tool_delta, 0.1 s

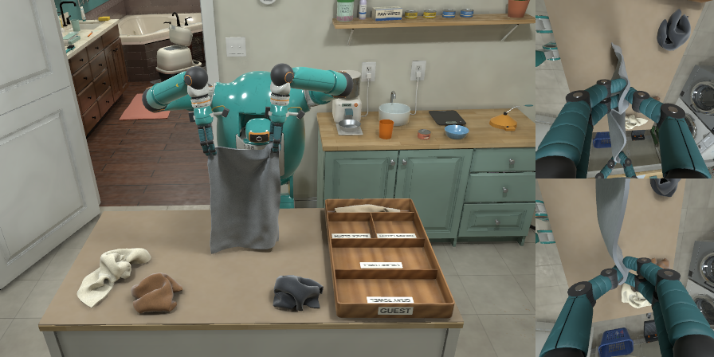R -207 684 1431, 12 98 -17, -1 -17 -99, 0, tips 0 -7 146, 12 6 147, -12 3 146. L 2 682 1432, -12 99 -12, 2 -12 -99, 0, tips 0 6 143, 12 -6 145, -12 -7 145. Base. Camera 1878, -2 48 87, 100 3 0

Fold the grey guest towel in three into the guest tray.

R501500498500499499500t500526484i500480489m500482490 L500500499500500501500t500482490i500514493m500514493 B500500500
